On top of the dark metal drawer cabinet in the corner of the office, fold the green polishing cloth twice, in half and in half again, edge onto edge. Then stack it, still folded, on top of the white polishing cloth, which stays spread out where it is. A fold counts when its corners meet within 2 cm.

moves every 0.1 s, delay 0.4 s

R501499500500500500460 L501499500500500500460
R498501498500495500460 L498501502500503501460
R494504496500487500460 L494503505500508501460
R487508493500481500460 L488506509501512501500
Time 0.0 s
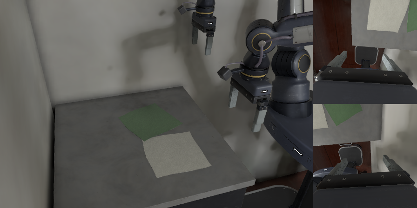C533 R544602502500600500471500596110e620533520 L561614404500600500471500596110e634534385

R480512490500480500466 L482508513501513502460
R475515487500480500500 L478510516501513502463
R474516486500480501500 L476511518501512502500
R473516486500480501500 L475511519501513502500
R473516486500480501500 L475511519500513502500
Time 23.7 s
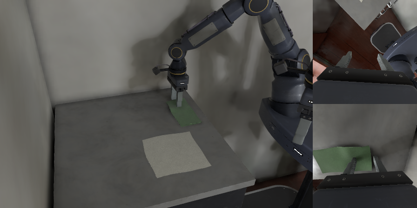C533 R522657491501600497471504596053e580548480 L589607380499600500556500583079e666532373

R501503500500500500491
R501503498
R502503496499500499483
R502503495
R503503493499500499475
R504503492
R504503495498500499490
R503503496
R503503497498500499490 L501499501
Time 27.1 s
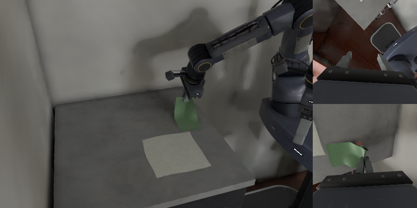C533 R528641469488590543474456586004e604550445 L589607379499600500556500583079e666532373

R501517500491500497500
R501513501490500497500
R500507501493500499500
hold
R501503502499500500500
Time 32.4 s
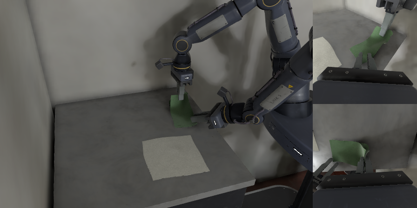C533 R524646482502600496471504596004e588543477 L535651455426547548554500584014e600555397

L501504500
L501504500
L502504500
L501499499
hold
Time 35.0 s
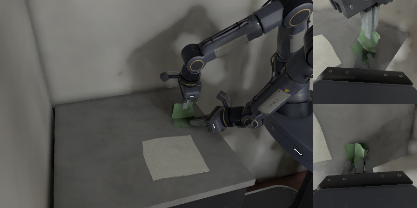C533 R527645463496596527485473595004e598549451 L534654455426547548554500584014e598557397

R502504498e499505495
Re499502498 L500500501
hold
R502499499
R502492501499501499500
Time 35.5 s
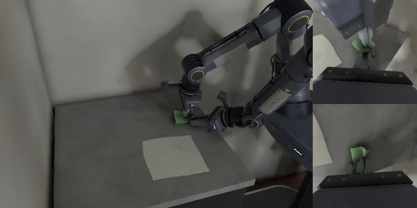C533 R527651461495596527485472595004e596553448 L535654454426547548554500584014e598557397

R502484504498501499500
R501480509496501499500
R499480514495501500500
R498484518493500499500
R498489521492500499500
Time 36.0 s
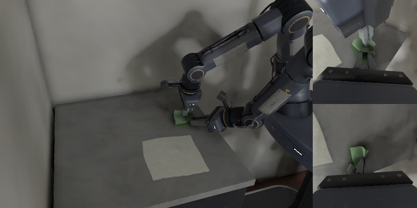C533 R527650461496596527485473595004e596552448 L535654454426547548555500584014e598557397

R498497522491500498500
R497503523491500499500
R497509523491500499500
R498513521491500499500
R498516517491500499500
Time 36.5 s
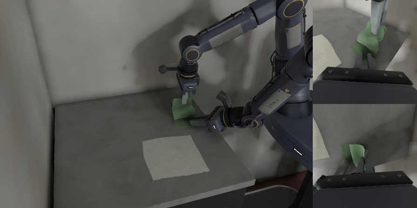C533 R526642470498599515485485598004e596545459 L534654455426547548554500584014e598557397

R498517514492501499500
R499514510494501499500
R500511507495500500500
R501506503
R501502501499500500500
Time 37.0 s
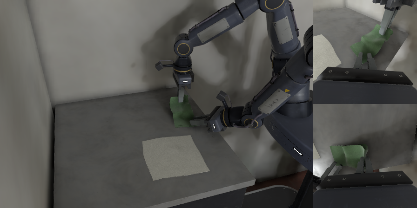C533 R524649480500600499485501599004e588544473 L534654455426547548554500584014e598557397

hold
hold
L501496501500501500500
L500491503
L498489510
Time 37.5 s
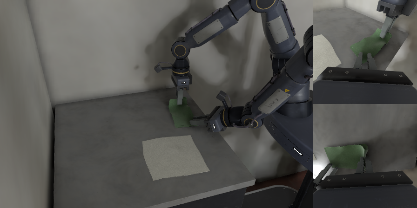C533 R524653483501600493485507599004e584545478 L534654455426547548554500584014e598557397

R502499500 L496491518500500501500
L494495524
L494499525
L495503520
L498506512
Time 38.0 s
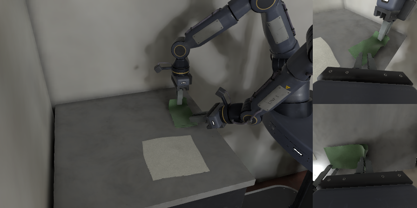C533 R524653483501600493485507599004e584545478 L534652458427547549555500583014e599556397

L500507505
L500505501
L501504500
L501503500
hold
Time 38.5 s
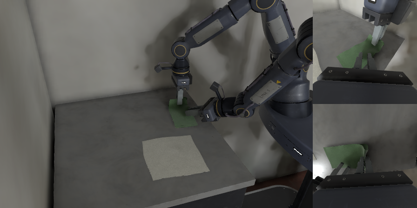C533 R524653483501600493485507599004e584545478 L531653467426547549555500583014e598557407

L501501499
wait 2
R499494497504494497500
R498488494509488495500e499507480
R499483489511492495500
R502481486511499497500 L502501499
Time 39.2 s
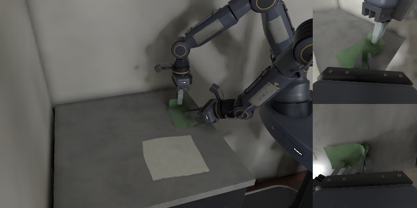C533 R524653483501600493485507599004e584545478 L531655468426546549555500583014e597559408

R504482483511502499500
R504486482512503500500
R504490481512504500500
R504492480512504501500
R504496481511504501500
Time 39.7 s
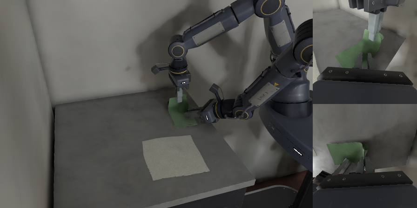C533 R523647479508599507476495597004e586547469 L531654468426546549555500583014e597559407

R503500483510503501500
R503505485508503501500
R503507487505504502500
R503505491
hold
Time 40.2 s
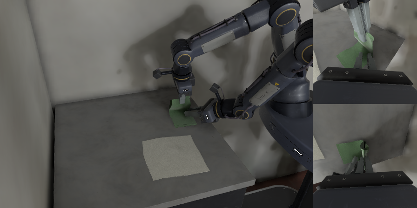C533 R525643469507596527482474595004e591551455 L531654467426546549555500583014e597559407

hold
R501500501500500500500
R501500500500499500500
R501500500500494500500 L501501500500500499500
R501499500500489501500 L501501501500499498500
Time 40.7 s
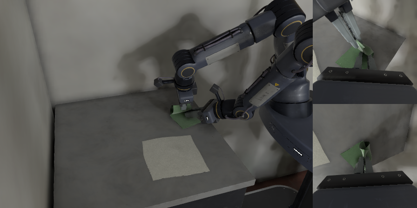C533 R526645464507593535487466593004e592555448 L531654467426546549555500583014e597559407

R501499500500486501500e508496499 L502500500
R501500499500485501500 L503499500499500499500
R501501500500485501500 L507497498
R501500500500485501500 L512495497
R502500499500490501500 L518494495
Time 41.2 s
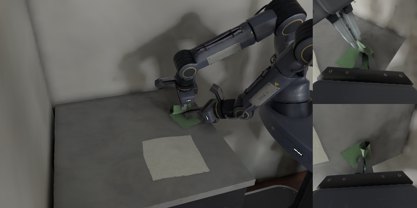C533 R526645464504593535480466592004e593554449 L531654467426547548555500584014e597559408

R502501499 L521494493
R502502499 L523494492
R502502499 L521494493
L514496496
R501501500 L506498499
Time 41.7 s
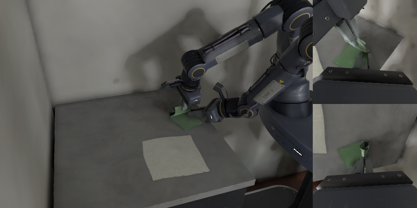C533 R526646464494594535458466584004e597551450 L535653466426548548555500584014e600556407

hold
hold
hold
L497498493500497500493
L493497486500495501500
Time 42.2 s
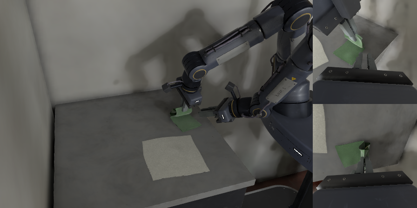C533 R526647463493593535458466584004e597551449 L543651463426548548555500584014e603552406

L490498480501494501500
L489501478501493500500
L491504483500493500500
L494507490500494501500
L498508496
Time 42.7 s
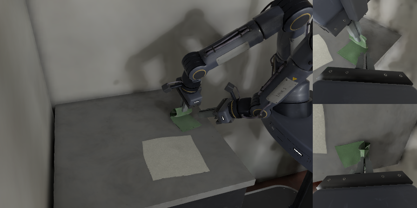C533 R526647463494593535458466584004e597551449 L541651460424547545551500586004e603552405

R501500500 L500507498
L501504500500499500500
L501503500
R501499497499499501500
R500500493498498502500
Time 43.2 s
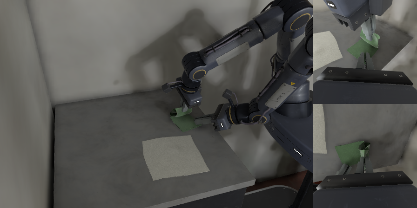C533 R526647463494593535458466584004e597551449 L537654453420547538543500590004e601554405

R500501492497499502500 L500501502
R501503492497501501500 L499501504
R501505493496501501500 L499501505
R501507493496501501500 L499501506
R501507494496501500500 L499501506
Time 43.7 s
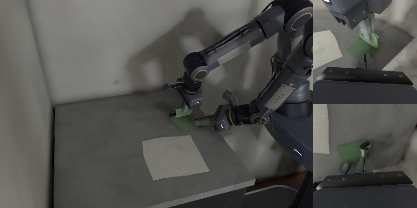C533 R526647462492594533458467584004e598551449 L537654453420546537542500591004e600555406

R501508496496501500500 L499501505
R501508498496500501500 L499501504
R501508499 L500501503
R502505500499500501500
R501502500
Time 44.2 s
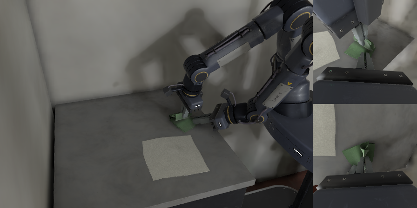C533 R526651458491596527460472587004e597551450 L536654456420546537542500591004e600555407

hold
hold
R500499503499500500517
R499497505499500500533
R498497506500500500500
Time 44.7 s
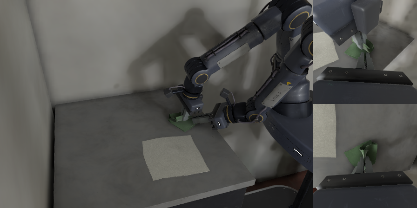C533 R526653458490596524460474588004e596551450 L536654456420546537542500591004e600556408

R498497505500500500540 L501501501
R498496505500500500540
R498495505499500500538
R500493503497498499500
R501491500494496497500
R502487498492495496500
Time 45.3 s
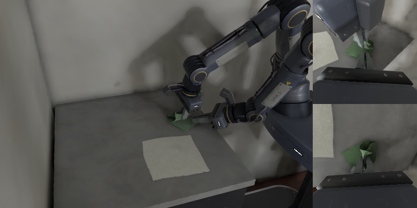C533 R526652460490597524460474588015e595550452 L536654456420546537542500591004e600556408

R502484496492495496500
R504482495492495496500
R504483494492495496500
R504487495492495496500
R503491495492495496500
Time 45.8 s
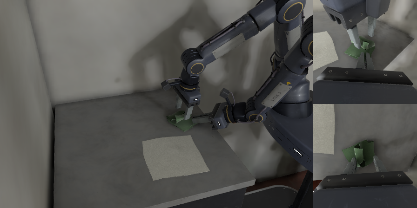C533 R525648460493598516455482588053e594547459 L536654457420546537542500591004e600556408

R502494497
R501497499498499499500
hold
hold
L502499500
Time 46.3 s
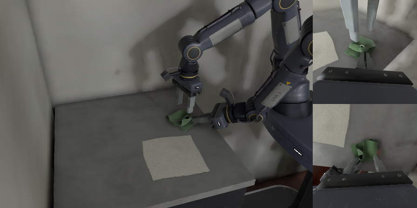C533 R526641458499600501447498585053e593542469 L536654457420546537542500591004e600556408

L503497500
L508494498
L513492495
L519491493
L523492492
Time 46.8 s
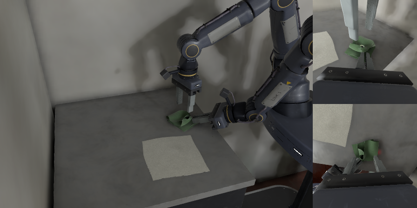C533 R526641457500600500446501584053e593542470 L536654457420547537542500591004e600555408

L523492492
L520492493
L513495496
hold
R501500500
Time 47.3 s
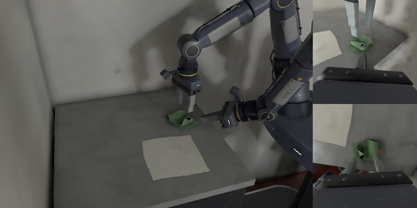C533 R526641457500600500446501584053e593542470 L544651453420547537542500591004e605551406

hold
R501500499500499500463
R496502495499494499500
R490505491497488498500e485509497
R487509489496486498500
R489512489497487498500
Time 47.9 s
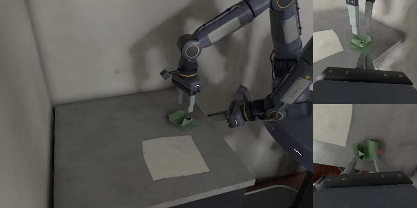C533 R526641457500600500446500584053e593542470 L548649452420547537542500591004e607548405

R493514492498491499500
R497514496
R500514499
R501515500
R501514499
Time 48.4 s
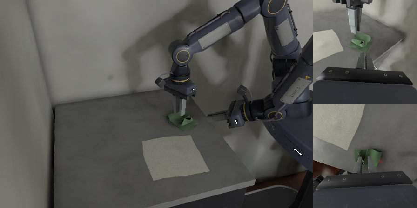C533 R521645453504600496430506571016e586547469 L548649452420547537542500591004e607548405

R501513499
R501510500500500500500
R501507501
R501503500
R501502500
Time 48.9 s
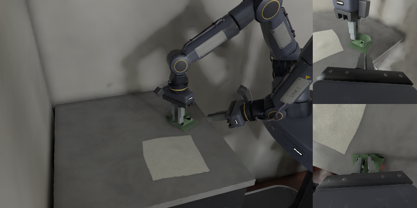C533 R521653452505600495429507570016e582550468 L548649452420547537542500591004e607548405

hold
hold
R503501498500500500510
R505501497501500500522
R506501495501500501500
R506501495501500501534
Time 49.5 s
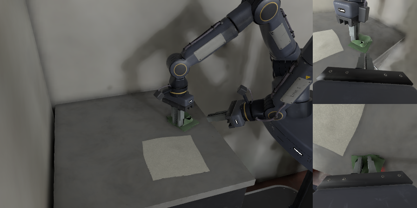C533 R520656452504600495429507570016e581552467 L548649452420547537542500591004e607548405

R507501495
R506501495501500500531
R506501495501500501500
R506502496
R505501497
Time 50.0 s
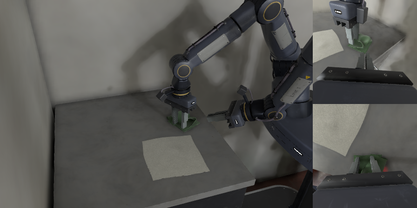C533 R522656450503600497429505570039e582551466 L548649452420547537542500591004e607548405

hold
hold
hold
R502497500
R502493500500501500481
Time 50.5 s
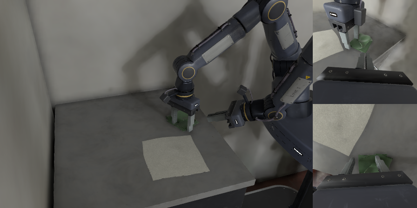C533 R524656448502600498429503570062e585550464 L548649452420547537542500591004e607548405

R502487499502506502500
R502483500505511503500
R503482502507514504500
R504484506507514504500
R506488510507514505500e517497485
R507491513507514505500e516499485
R506495511507514504500
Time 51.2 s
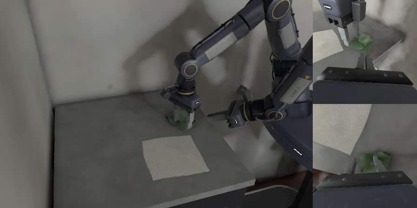C533 R525651448500600501435499576044e588548463 L548649452420547537542500591004e607548405

R505497508507513504500
R503498504504508503500
hold
hold
hold
